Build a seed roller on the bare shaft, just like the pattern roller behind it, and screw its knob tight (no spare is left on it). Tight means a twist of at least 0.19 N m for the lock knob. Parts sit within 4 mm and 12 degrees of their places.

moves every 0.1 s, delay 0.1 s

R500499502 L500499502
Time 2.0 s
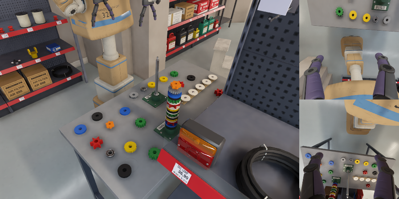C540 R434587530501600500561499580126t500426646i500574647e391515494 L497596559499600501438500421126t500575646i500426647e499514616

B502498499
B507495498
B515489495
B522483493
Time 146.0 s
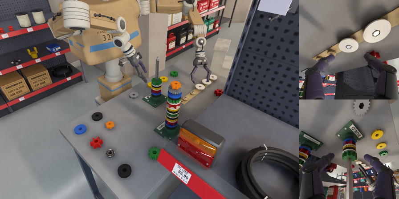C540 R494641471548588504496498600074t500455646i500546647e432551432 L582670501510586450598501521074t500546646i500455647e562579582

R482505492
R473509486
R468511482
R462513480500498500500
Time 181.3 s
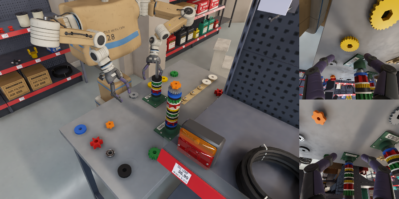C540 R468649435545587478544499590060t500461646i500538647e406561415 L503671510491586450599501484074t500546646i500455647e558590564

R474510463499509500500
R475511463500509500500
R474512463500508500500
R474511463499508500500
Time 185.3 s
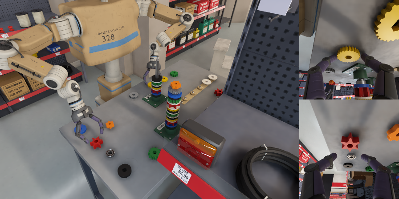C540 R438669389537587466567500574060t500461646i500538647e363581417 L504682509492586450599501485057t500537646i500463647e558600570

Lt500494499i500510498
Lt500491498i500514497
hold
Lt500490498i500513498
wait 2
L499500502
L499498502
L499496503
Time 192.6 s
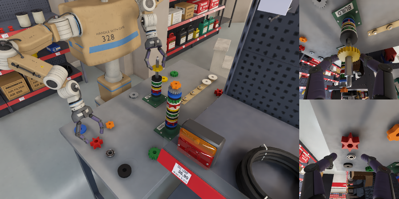C540 R438669389537587466567500574060t500461646i500538647e363581417 L510629473519586453592501539051t500534646i500466646e531544539

L500522502
L500519502
L500514502
L499510502
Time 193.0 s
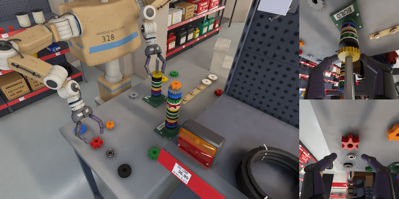C540 R438669389537587466567500574060t500461646i500538647e363581417 L510638473519586453592501539051t500534646i500466646e532549535

L500505502
hold
L500499502
hold
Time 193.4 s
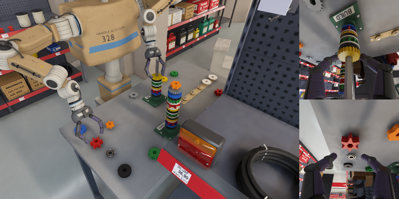C540 R438669389537587466567500574060t500461646i500538647e363581417 L510641473519586453592501539051t500534646i500466646e532552534

Lt500493499i500511498
Lt500498500i500504500
Lt500501500i500499500
Lt500503500i500497500
Lt500505500i500495500
Lt500511500i500489500
Lt500509500i500491500
Lt500505500
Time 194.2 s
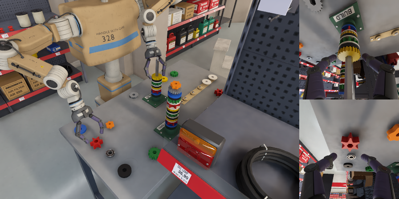C540 R438669389537587466567500574060t500461646i500538647e363581417 L510641473519586453592501539068t500543646i500458647e532552534

Li500498500
hold
L500498502
L498496505
L497493510
L495490515
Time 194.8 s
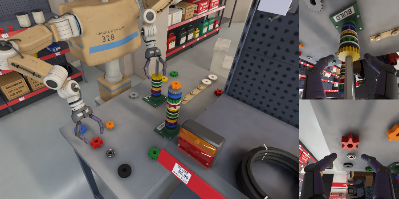C540 R438669389537587466567500574060t500461646i500538647e363581417 L510641473519586453592501539075t500546646i500455647e532551534

L492489519
L491487521
L492487521
L492486521e495484508
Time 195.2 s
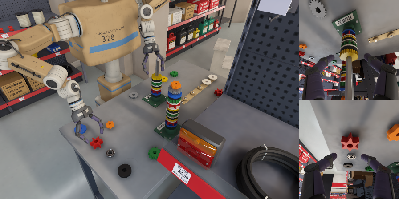C540 R438669389537587466567500574060t500461646i500538647e363581417 L507637479519586453592501539075t500546646i500455647e532547537

L493488520
L495492513
L498497506
hold
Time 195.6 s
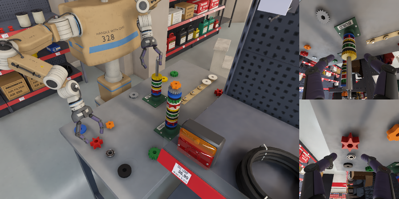C540 R437669389537587466567500574060t500461646i500538647e363581417 L504632487519586453592501539075t500546646i500455647e530541540

hold
L506501504
L514503507
L522506509
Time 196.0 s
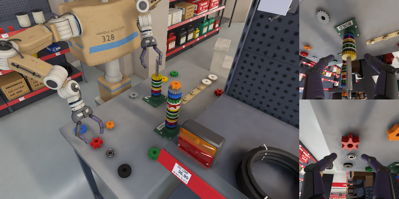C540 R438669389537587467567500574060t500461646i500538647e363581416 L504632487519586453592501539075t500546646i500455647e531542540

L528509511
L534511513500502500500
L539513514500504500500
L542514515500505500500
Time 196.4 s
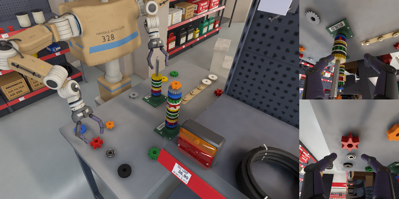C540 R438669389537587466567500574060t500461646i500538647e363581417 L516636491518586453592501538075t500546646i500455647e541547548

L543514515499505500500e532525545
L544514515499506499500
L544513515500506499500
L543514515500507500500
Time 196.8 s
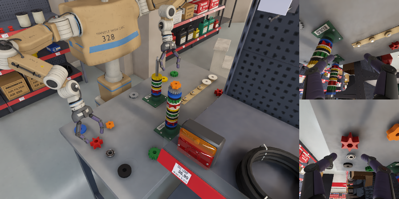C540 R438669389537587466567500574060t500461646i500538647e363581417 L531642496515586452595502532075t500546646i500455647e555557566

L543515515500507500500
L544515516499507500500
L545514516499507500500
L544514516499507499500
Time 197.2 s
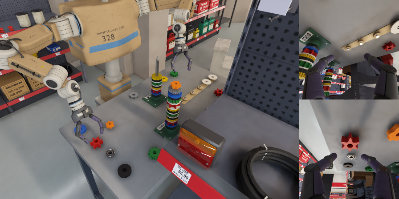C540 R438669389537587466567500574060t500461646i500538647e362581417 L551649502510586451598502522075t500546646i500455647e560567585

L544514515500507499500e500510517
L543513514500507499500
L543513514500507500500
L543514515500506500500
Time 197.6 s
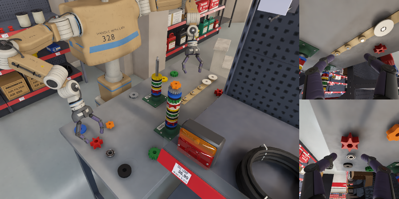C540 R438669389537587466567500574060t500461646i500538647e362581417 L569655507505586450599501512075t500546646i500455647e560572593

L542513515499505499500
L539513514499504499500
L534513512
L527514510
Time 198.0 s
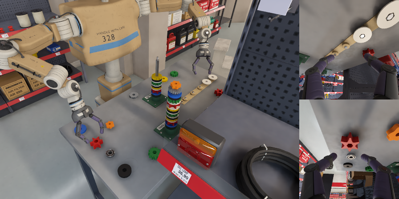C540 R438669389537587466567500574060t500461646i500538647e362581417 L587662513501586449600502504075t500546646i500455647e561576593

L520514507500500499500
L510513504
L504511502
L500507502
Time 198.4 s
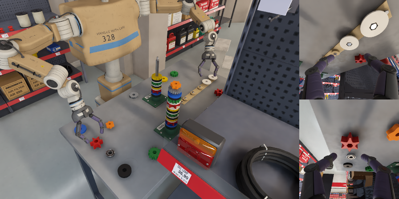C540 R438669389537587466567500574060t500461646i500538647e362581417 L596668516500586449600502503075t500546646i500455647e561580589

L499502501
hold
hold
hold
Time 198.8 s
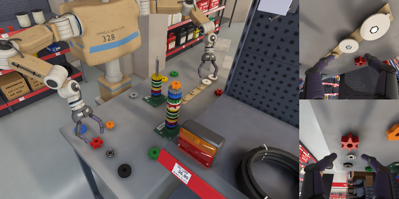C540 R438669389537587466567500574060t500461646i500538647e362581417 L596670516501586449600501503075t500546646i500455647e561582589

hold
hold
L498498500
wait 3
L499505499
L499511498
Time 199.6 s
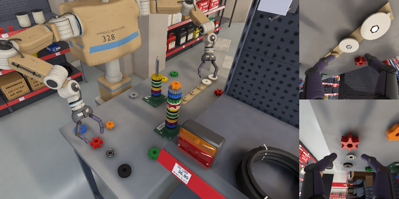C540 R438669389537587466567500574060t500461646i500538647e362581417 L596670516501586449600501503075t500546646i500455647e561582589

L499516498
L499517499
L499516500
L499513501
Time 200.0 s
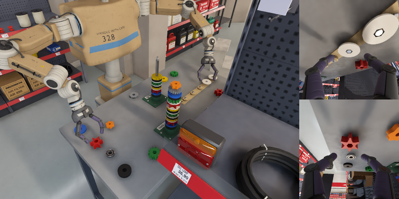C540 R438669389537587466567500574060t500461646i500538647e362581417 L596676515501586449600501503075t500546646i500455647e561585586

hold
L499502501
hold
hold
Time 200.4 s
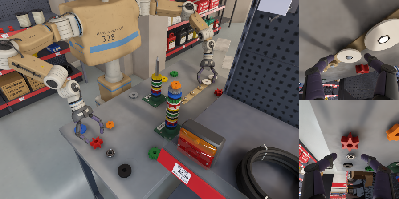C540 R438669389537587466567500574060t500461646i500538647e362581417 L596680515501586449600501503075t500546646i500455647e561588585

Lt500494500i500506500
Lt500488500i500512500
Lt500488500i500512500
Lt500490500i500512500
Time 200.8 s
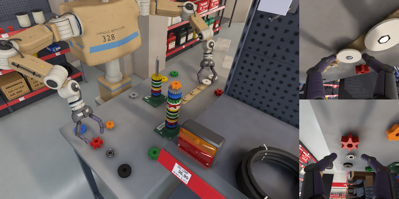C540 R438669389537587466567500574060t500461646i500538647e362581417 L596680515501586449600501503064t500540646i500459647e561588585

Lt500498499i500504499
Lt500495499i500509498
Lt500492498i500513497
hold
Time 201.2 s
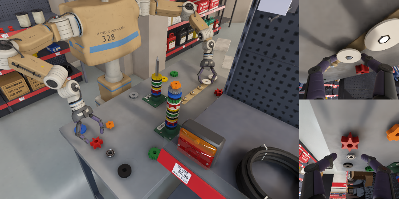C540 R438669389537587466567500574060t500461646i500538647e362581417 L596680515501586449600501503055t500536646i500464646e561588585

Lt500490499i500514498
hold
hold
Lt500490498
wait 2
L499497501
L499495501
L499493501
L499492501
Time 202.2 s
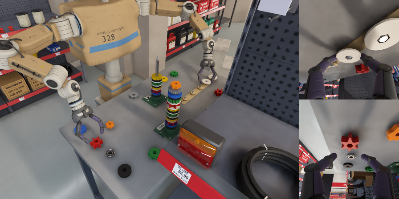C540 R438669389537587466567500574060t500461646i500538647e362581417 L596679515501586449600501503054t500535646i500464647e561587585

L499489501
L499485501
L497480500
L494477498
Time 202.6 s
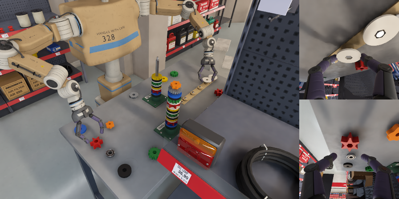C540 R438669389537587466567500574060t500461646i500538647e362581417 L596675515501586449600501503054t500535646i500464647e561585587

L489475495
L483474492
L477474490500499501500
L474474488
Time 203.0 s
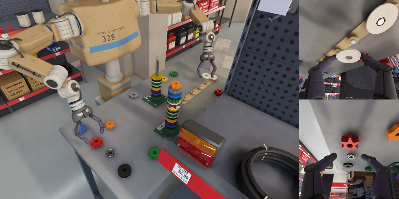C540 R438669389537587466567500574060t500461646i500538647e362581417 L592666512501586449600501504054t500535646i500464647e561580590

L471472486500498500500
L469469485501497500500
L468468486501497500500
L467468485500497501500
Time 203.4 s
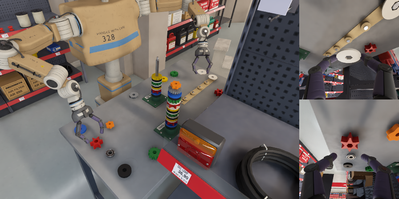C540 R438669389537587466567500574060t500461646i500538647e362581417 L581655507503586449600501507054t500535646i500464647e561575592

L468469485500497501500
L468469485500497501500e497480487
L469469486500497500500
L468469486500497500500
